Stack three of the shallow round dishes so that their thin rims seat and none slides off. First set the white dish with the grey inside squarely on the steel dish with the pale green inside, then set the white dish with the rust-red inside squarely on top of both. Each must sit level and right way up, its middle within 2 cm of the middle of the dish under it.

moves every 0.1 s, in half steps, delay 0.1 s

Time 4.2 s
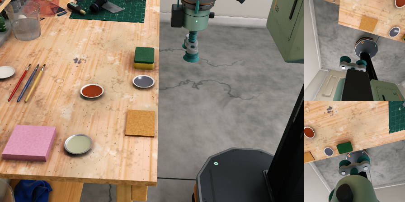C539 R499600513500600499503501600040e553529557 L524593404500600500502500600040e584505442

hold
L495506511
L489516525
L481530542
L472542559
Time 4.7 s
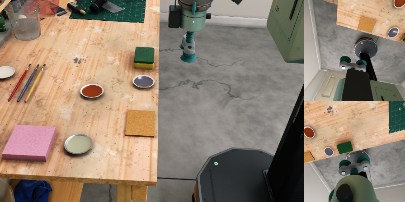C539 R499600513500600499503501600040e553529557 L521597409500600500502500600040e582507444

L467550568
L468556572
L468560572
L469562570
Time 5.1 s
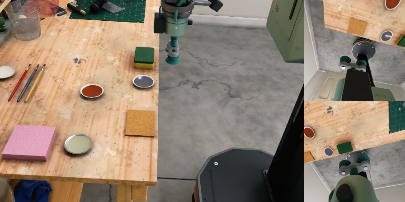C539 R499600513500600499503501600040e553529557 L515607422501600500502500600040e577510448

L469566568e461528514
L471568566e462526500
L471568564e459526490
L473570561e455532495
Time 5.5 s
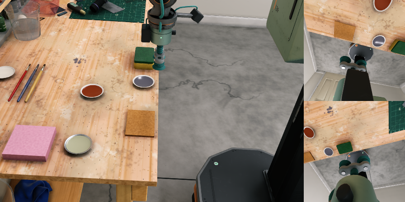C539 R499600513500600499503501600040e553529557 L508623438501600500502500600040e566518451

L472574559e453538497
L474576559e452546505
L476572553e455548513
L479566545e458544505
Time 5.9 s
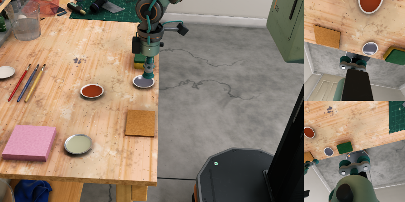C539 R499600513500600499503501600040e553529557 L503638450501600500502500600040e558525451

L486554534e467536496
L490540521
L495526513
L499516508
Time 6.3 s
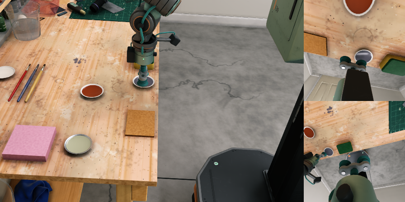C539 R498600513500600499503501600040e553529557 L500649456501600500502500600040e550533452

L498506504
hold
hold
L502502498500500500460
L502514500
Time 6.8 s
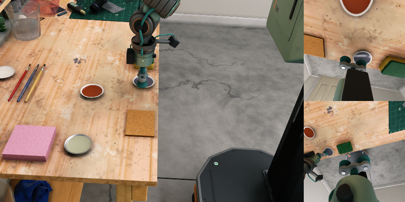C539 R499600513500600499503501600040e553529557 L499650457500600500502500600040e549535452

L504524502
L502526502
L502524502
L502518500
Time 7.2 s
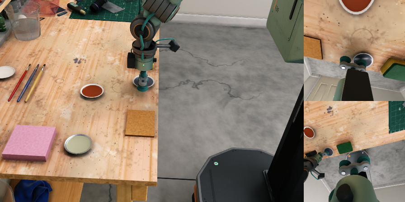C539 R498600513500600499503501600040e553529557 L500655457500600500502500600000e547538453

L502510500
L500504500
hold
hold
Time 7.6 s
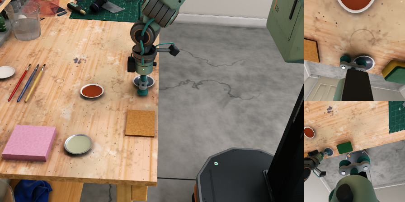C539 R499600513500600499503501600040e553529557 L500657457500600501502499600000e546539452

hold
L500490496
L495476490494500501500
L487462477
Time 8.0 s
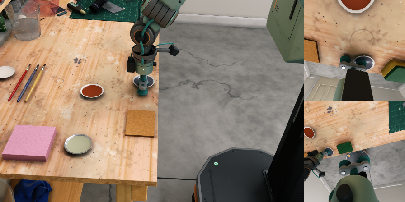C539 R499600513500600499503501600040e553529557 L500656457500600502502498600000e546538451

L478454460492500501500
L463456436
L453462417492500499500
L446474407
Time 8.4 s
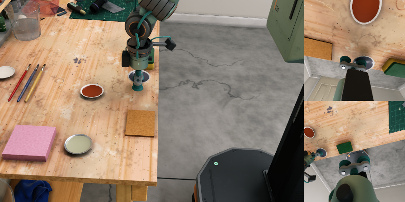C539 R499600513500600499503501600040e553529557 L494646446500600502502498600000e547534443

L445482405
L445490405
L446494407
L445498405
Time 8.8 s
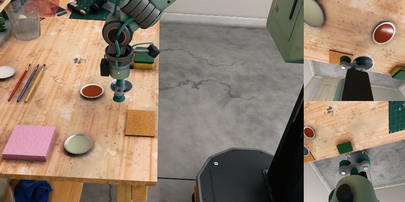C539 R499600513500600499503501600040e553529557 L482643426501600502502498600000e543540431

L445504405
L443508406
L446510407
L450512415
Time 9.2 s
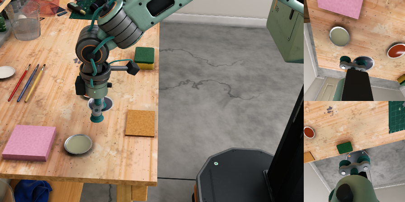C539 R499600513500600499503501600040e553529557 L471643408501600501502498600000e539548422

L458512426
L468512445
L478510462
L485506477
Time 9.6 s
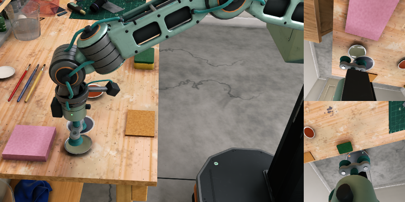C539 R499600513500600499503501600040e553529557 L462646391501600501502499600000e535565410

L491504489
hold
hold
L500500500492500501500
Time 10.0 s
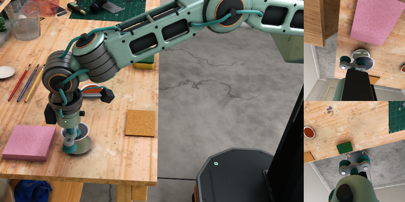C539 R499600513500600499503501600040e553529557 L460647389501600501502499600000e535567409

hold
hold
L502518498
L505538493
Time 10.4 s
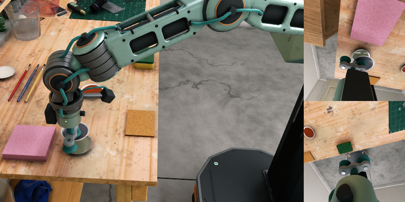C539 R499600513500600499503501600040e553529557 L460647389500600500502500600000e535567409

L505540493
L504528496
L502516498
L500510500498500500530
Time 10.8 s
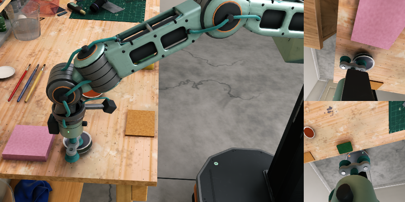C539 R498600513500600499503501600040e553529557 L461654387500600500502500600000e534570409

hold
hold
L498506500
hold
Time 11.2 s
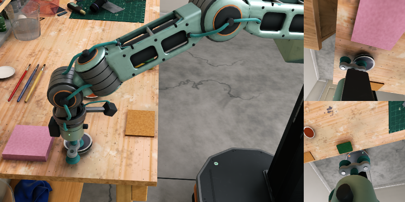C539 R499600513500600499503501600040e553529557 L462655387500600501502499600040e534572408

hold
hold
hold
hold
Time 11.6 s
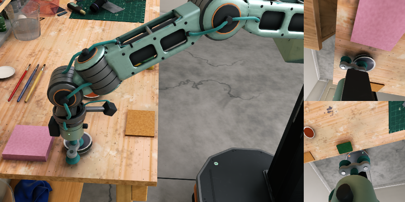C539 R499600513500600499503501600040e553529557 L461655387500600500502500600040e534572409

L500490502
L501476510
L501464530
L502460552
L502464576
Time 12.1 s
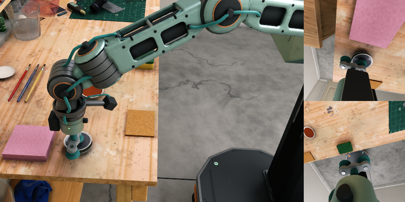C539 R498600513500600499503501600040e553529557 L462651390500600500502500600040e534567411

L503472596
L501484604
L502494606
L502504606
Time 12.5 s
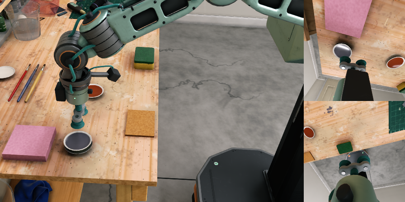C539 R499600513500600499503501600040e553529557 L462645412500600499502501600040e535557425

L501510604
L503514596
L501514582
L501512562
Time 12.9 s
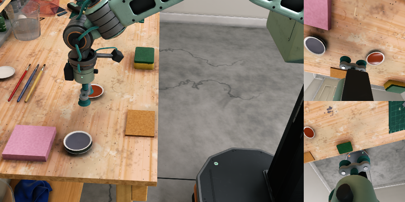C539 R499600513500600499503501600040e553529557 L462647431500600499502501600040e535557434

L501512544
L501510526
L499504512
L501502506
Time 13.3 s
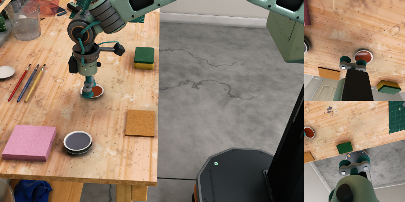C539 R499600513500600499503501600040e553529557 L462650442500600499502501600040e534558439

hold
hold
hold
L502514500500500500460
L502528500
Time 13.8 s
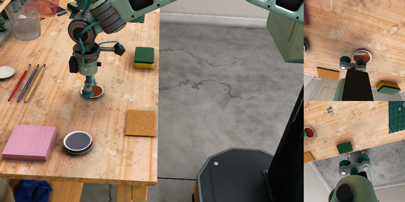C539 R499600513500600499503501600040e553529557 L463650442500600500502500600040e534559439

L502532500
L500524500
L502516500
L502510500
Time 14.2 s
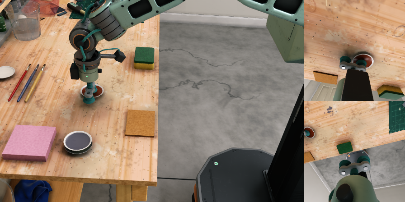C539 R498600513500600499503501600040e553529557 L463656442500600500502500600000e533562439

hold
hold
hold
L500490498
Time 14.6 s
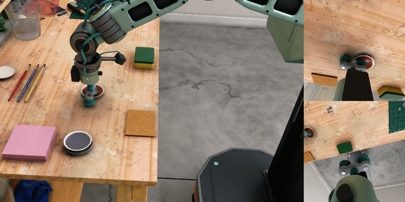C539 R499600513500600499503501600040e553529557 L463657442500600502502498600000e533563438

L499474492
L500456478
L500446462
L499446434
